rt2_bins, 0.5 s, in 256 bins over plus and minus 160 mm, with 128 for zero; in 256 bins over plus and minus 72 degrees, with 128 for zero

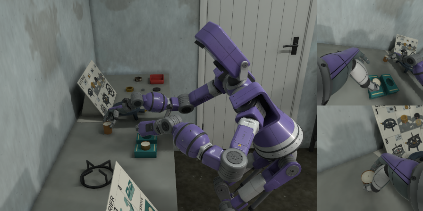R 766 -186 56, 46 48 -74, 72 -69 0, 27, tips 15 17 124, 16 74 125, 6 44 68, -10 40 61. L 527 118 196, 0 -76 -65, -100 0 0, 52, tips 15 -1 124, 15 -92 126, 6 -43 74, -10 -41 66. Base. Camera 471 1374 946, 0 -89 -45, -100 1 -3

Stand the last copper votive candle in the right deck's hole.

0 92 146 177 128 128 143 223 128 128 128 128 128 128 128 128 125 128 129 125 128 128 128 128 128 128 116 128 128 128 128 128 128 128 128 128 128 128 128 128 128 128
